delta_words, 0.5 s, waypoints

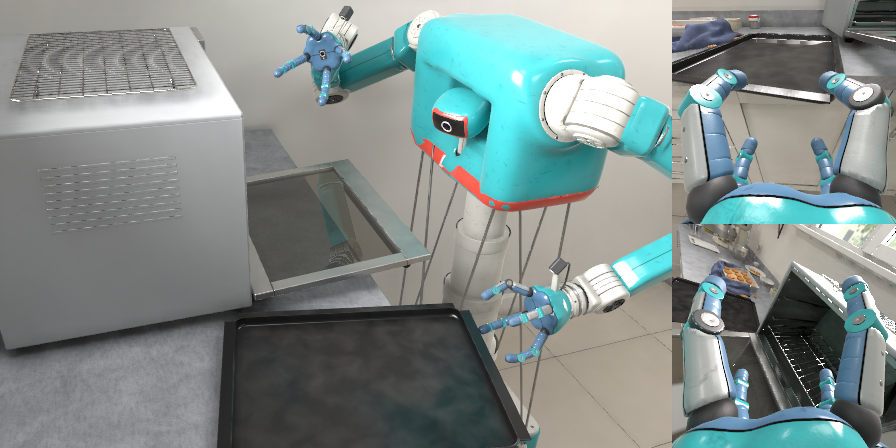R -36 338 1200, -24 7 -97, -92 29 25, 126, tips 0 -73 123, 72 0 123, 0 72 123, -72 0 123. L 293 655 818, -92 10 -38, -34 -70 63, 92, tips 0 52 123, 53 0 124, 0 -54 124, -55 0 123. Camera 672, 2 50 87, 100 -3 0

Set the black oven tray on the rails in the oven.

R near 1 L left 2 down 16 away 9 tipnear 2 ccw 2 tipleft 5 close 8t500497500i493500500m500508500r509500500
